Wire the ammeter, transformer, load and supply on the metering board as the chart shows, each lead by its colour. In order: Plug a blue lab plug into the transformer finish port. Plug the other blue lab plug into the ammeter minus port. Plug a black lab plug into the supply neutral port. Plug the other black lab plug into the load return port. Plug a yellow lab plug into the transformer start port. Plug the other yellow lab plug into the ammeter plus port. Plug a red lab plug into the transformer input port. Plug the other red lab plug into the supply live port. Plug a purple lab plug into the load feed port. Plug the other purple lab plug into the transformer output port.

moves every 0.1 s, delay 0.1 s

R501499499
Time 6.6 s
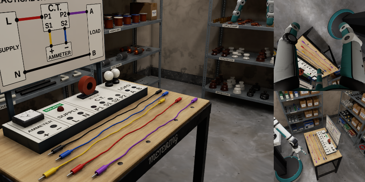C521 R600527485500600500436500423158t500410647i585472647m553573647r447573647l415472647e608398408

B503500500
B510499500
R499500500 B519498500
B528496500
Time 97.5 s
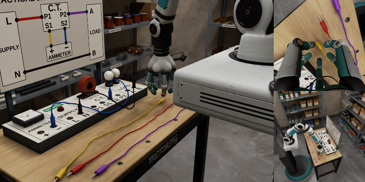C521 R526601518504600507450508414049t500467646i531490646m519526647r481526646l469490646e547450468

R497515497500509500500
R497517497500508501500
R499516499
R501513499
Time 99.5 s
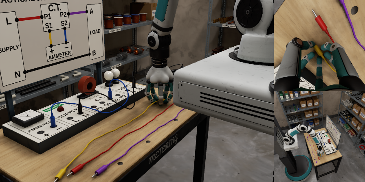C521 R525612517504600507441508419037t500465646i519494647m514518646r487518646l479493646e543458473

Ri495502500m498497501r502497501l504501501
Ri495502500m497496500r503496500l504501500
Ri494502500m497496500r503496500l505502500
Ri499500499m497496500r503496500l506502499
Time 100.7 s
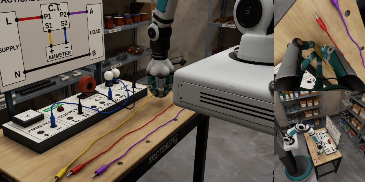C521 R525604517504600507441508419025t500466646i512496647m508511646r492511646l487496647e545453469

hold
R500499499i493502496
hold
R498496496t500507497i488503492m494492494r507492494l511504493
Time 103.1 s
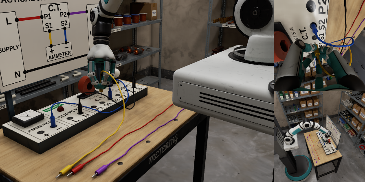C521 R468588495498592460496460408009t500476643i508496645m504505643r495505643l491496646e524464465

Rl529511476
hold
hold
hold
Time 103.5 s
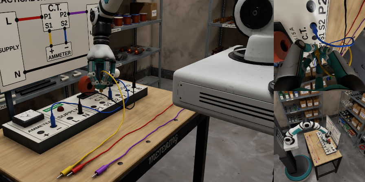C521 R468588495498592460496460408009t500476643i508496646m504505643r495505643l491496646e524464465

hold
R505507502501500500500
R508514503502500501500
R505512500502500501500
R500508496
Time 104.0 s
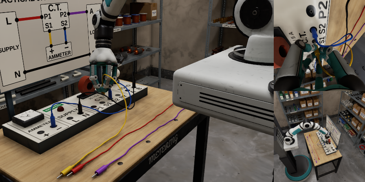C521 R470592496498592462496462408009t500476643i508496646m504505643r495505643l491496646e524465466

R498506494
R498506495
R499505497
R500504499
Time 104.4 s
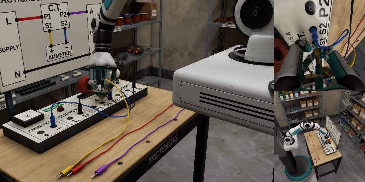C521 R469596494498593463496462407009t500476643i508496646m504505643r495505643l491496646e522466466

Ri471511476m485480481l529510477
Rt500513494i473510479m486482484r515482483l526509480
Rt500513493i472511478m485481482r515481481l527510478
Rt500514492i471511476m485480481r516480480l528510477
R501501500t500515492i470511475m484479480r517479479l529510476
R502504500
R502508501
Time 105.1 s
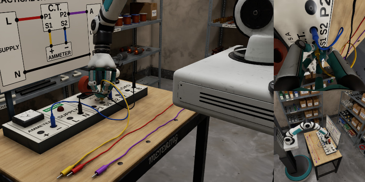C521 R469596494498593463496463407009t500476643i508496646m504505643r495505644l491496646e522467466

R502510501
R501510500
R501510500m484479479l530510476
R501510500
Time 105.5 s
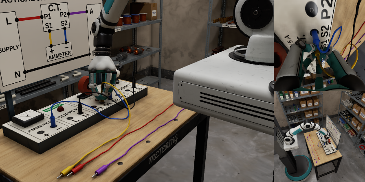C521 R469599494498593463496463407009t500477643i508496646m504505644r495505644l491497646e521469467

hold
R502507499
hold
hold
R501502499r517478478
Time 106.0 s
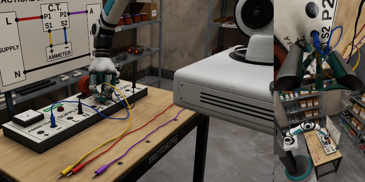C521 R469600494497593463496463407008t500478642i508497646m504505644r495506644l491497646e521469467

R501499499
R501498500
R502497500
R502497500
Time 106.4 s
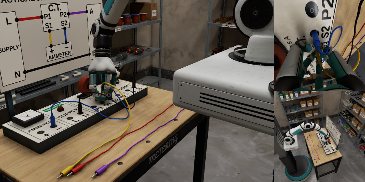C521 R469600494498593463496463407008t500477643i508496646m504505644r495505644l491497646e521469467

hold
Rt500515492
hold
R501498500
R501501500
R501503500r517479479
R501503500t500510496i480508484m490487488r511487487l520507484
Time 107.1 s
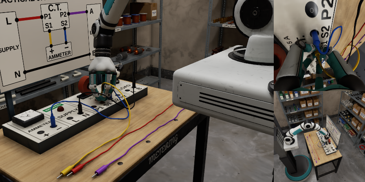C521 R469600494498593463496463407009t500477643i508496646m504505644r495505644l491497646e521469467

Rt500502501i501501496m502504499r499503498l500500496
Rt500496503i516496500m511515502r490515502l485495500
Rt500495504i518494501m511515503r490515503l484494501
Rt500495503i518494502l486495502
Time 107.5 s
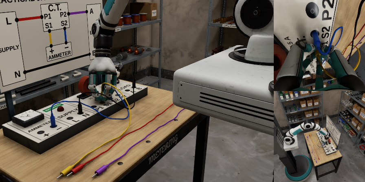C521 R469600495498593463496463407017t500476644i512496645m507510644r492510644l487496645e521469467

Ri513495501l493498501
Rt500495502i506498500
Ri499500500
R502500501t500495502i496501500
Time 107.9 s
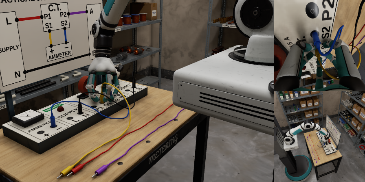C521 R469600494498593463496463407036t500475646i530490646m516521647r484522647l474492646e521469467

R502498502
Rt500494502
R501499501t500495502
hold
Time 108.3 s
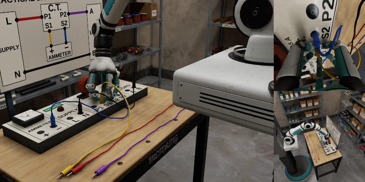C521 R469600495498593463496463407038t500473647i527491646m516521647r484522647l474492646e521469467

hold
R501497500
R501493500t500497501
R501483500t500499500i499500501
R501470499t500501499i500500501m501502500r499501500l499499500
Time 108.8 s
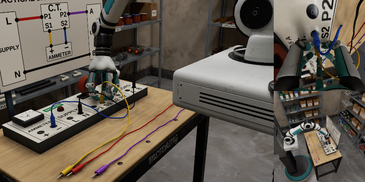C521 R469598495498593463496462407040t500469648i526491646m516521647r484522647l474492646e522468467

R502455495500502500500t500498499i504499500m503505500r497504500l495498500
R503447490500506500500t500494499i508498500m505507500r495507500l492497500
R505455478501518500500t500491499i511497499m506509500r493509500l490497500
R506470467503531501500t500490500i511496500m507509500r493509500l489497500
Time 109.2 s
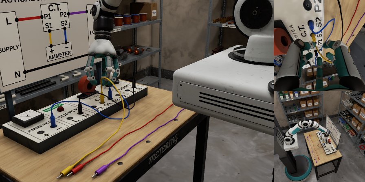C521 R469581493496593463492463407047t500467647i529491647m518525647r482525647l470490646e527457461

R507484463503537501500t500490500i511496500m507510500r493510500l489497500
R507493464503539500500t500489500i511496500m507510500r493510500l489496500
R507498466504539500500t500489500i511496500m507510500r493510500l489496500
R507499467504538499500t500489500i512496500m507509500r493509500l489496500
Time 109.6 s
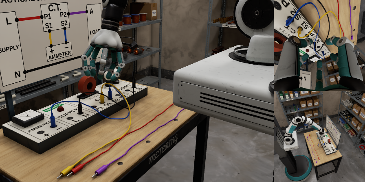C521 R471572478478594475446467423075t500454647i543486647m526537647r474537647l457486646e538440446

R506499470503534499500t500489500i512496500m507509500r493509500l489496500
R505499474502529499500t500489500i511496500m507509500r493509500l489496500
R504499477501526499500t500489500i511497500m507510500r493510500l489497500
R504499481501522499500t500490500i510497500m506509500r494509500l490497500
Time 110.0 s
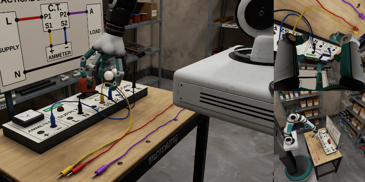C521 R474572465471596495413472459102t500440647i556482647m535547647r465548647l444481647e545433433

R503499484501518499500
R503499485501517499500
R503499486501517499500
R503499486500517499500
